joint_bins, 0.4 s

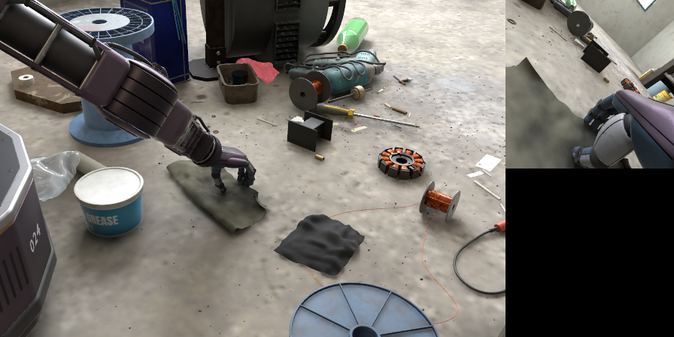R joints -16 56 -15 74 1 -41 97, 317 -560 17, 7 -12 -99, 50 -86 14, 34, tips 13 16 104, 18 63 105, 3 63 105, -11 63 102, -23 65 92. Torso joints 16. Camera -585 -496 636, 84 -10 -54, -11 -99 2

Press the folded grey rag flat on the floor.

120 129 127 140 122 121 139 107 128 128 128 128 128 128 128 128 128 128 128 128 128 128 128 128
